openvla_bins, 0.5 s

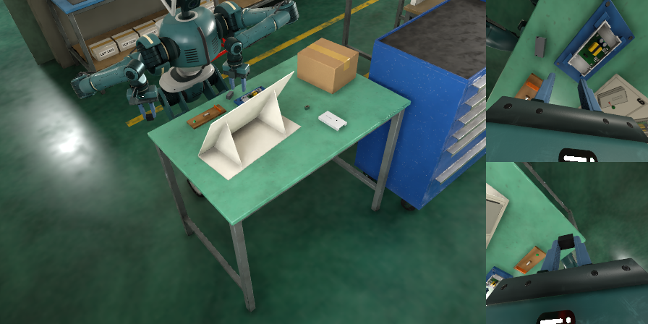R -376 -190 1583, 9 69 72, -99 15 -2, 27. L -21 -338 1788, 10 69 72, 90 24 -35, 45. Base. Camera 1943, -9 -69 -72

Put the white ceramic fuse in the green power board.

128 128 128 128 128 128 0 91 145 118 122 82 80 104 128 128 128
